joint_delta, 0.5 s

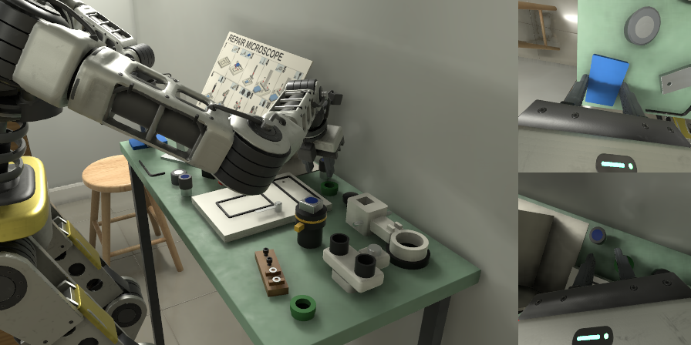R joints 58 26 -71 82 53 -63 16, 558 -64 41, 37 28 -88, 60 -80 0, 36. L joints 80 83 -116 129 -115 64 -126, 271 327 17, 0 0 -100, 3 -100 0, 55. Torso joints 405. Base. Camera 78 -847 484, 36 82 -44, 92 -40 -1

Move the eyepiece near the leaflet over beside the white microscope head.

R501492501487501505492500 L499500499499499498500490 B500500500
